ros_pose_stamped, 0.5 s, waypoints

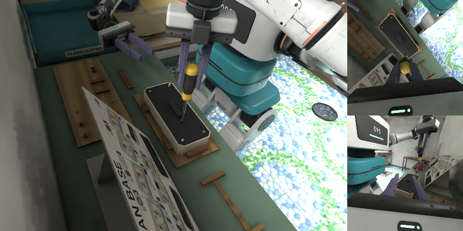R 352 -123 145, -25 97 -7, 97 25 0, 44. L 380 151 240, 1 0 -100, -81 59 0, 29. Base. Camera 672 467 583, -42 -52 -74, -83 55 9
right_pose: {position: {x: 0.3525, y: -0.1233, z: 0.1447}, orientation: {x: -0.448, y: -0.579, z: -0.417, w: 0.540}}
right_gripper: {position: 0.0442}
left_pose: {position: {x: 0.3804, y: 0.1509, z: 0.2400}, orientation: {x: -0.452, y: 0.892, z: 0.000, w: 0.005}}
left_gripper: {position: 0.0288}
base: {forward: 0.0000, left: 0.0000, turn_left: 0.000}

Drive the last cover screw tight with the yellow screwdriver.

right_pose: {position: {x: 0.3526, y: -0.1233, z: 0.1445}, orientation: {x: -0.448, y: -0.579, z: -0.417, w: 0.539}}
right_gripper: {position: 0.0438}
left_pose: {position: {x: 0.3206, y: 0.0101, z: 0.2418}, orientation: {x: -0.452, y: 0.892, z: 0.001, w: 0.002}}
left_gripper: {position: 0.0003}
base: {forward: 0.0000, left: 0.0001, turn_left: 0.000}
